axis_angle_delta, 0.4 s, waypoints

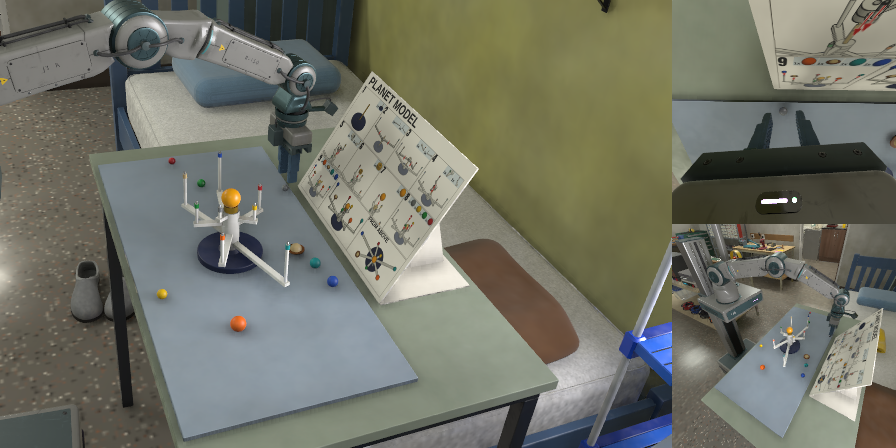R 733 199 55, -1 0 -100, 19 -98 0, 33. Base. Camera 327 -1138 865, 31 77 -56, 95 -31 9

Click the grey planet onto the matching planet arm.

position: -0.3 0.1 -3.0; rotation: 0.28 -0.55 -0.79 0.2
base: 0.0 0.0 0.0
